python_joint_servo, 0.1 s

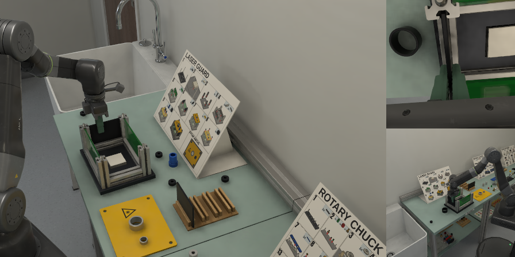R joints -29 36 84 0 59 50, 528 188 982, 0 -1 -100, -35 -94 1, 4. Torso joints 477. Base. Camera -224 -1004 1923, 59 58 -57, 69 -72 -1
arm.servo_j([-0.513, 0.637, 1.472, -0.006, 1.034, 0.870])
arm.gripper.move(0.004)
torso.move(0.477)
base.move(0.000, 0.000, 0.000)

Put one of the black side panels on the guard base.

arm.servo_j([-0.509, 0.639, 1.469, 0.004, 1.036, 0.861])
arm.gripper.move(0.022)
